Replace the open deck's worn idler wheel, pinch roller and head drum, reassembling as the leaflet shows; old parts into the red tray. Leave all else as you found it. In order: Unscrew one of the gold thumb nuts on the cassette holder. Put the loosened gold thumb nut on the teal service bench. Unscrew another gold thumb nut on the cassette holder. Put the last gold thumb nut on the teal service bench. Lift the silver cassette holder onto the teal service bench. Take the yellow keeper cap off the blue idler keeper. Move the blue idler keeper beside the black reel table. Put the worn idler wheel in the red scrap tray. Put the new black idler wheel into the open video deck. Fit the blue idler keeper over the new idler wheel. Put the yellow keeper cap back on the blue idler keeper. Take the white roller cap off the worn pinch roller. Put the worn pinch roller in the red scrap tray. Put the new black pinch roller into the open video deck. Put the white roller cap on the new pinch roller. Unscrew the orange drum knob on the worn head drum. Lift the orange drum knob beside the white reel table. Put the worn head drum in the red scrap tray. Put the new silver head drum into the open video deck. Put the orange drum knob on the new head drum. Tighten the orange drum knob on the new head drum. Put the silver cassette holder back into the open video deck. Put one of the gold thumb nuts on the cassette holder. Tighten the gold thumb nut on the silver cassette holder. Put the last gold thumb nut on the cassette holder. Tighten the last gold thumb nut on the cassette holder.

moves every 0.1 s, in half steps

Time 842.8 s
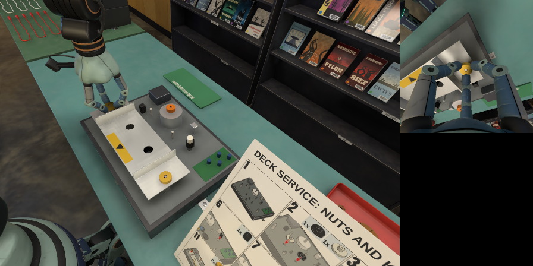C548 R445596359499600500544500590020t500481645i516509645m484508646e433482289

R500500500500536500500
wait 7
Rt500503499i495499498m505497498
Rt500501500i499500500m501500500
Rt500498500i502501500m498501500
Rt500498500i502501500
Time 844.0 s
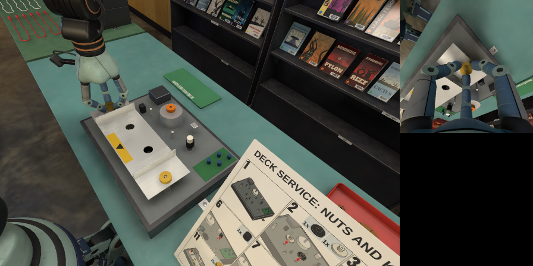C548 R445596358499600500557500582024t500480646i517509646m483509646e433482289

R500502500
hold
R500496500
R500490500
R498488500500486500500i501501500m498501500
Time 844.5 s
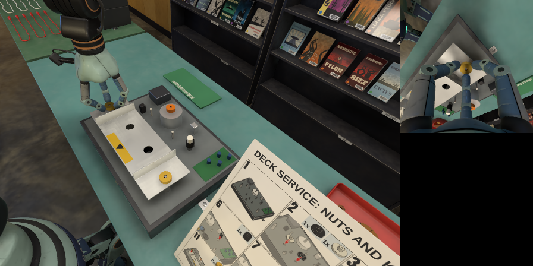C548 R445595358499600500556500583025t500479646i518510645m482510646e433482289

R500494500500464500500t500498501i502501501m498502501
R500498500500440500500i502502501m497502501
R500500500500418500500
R500500500500408500500t500499500
R500500500500404500500t500499500
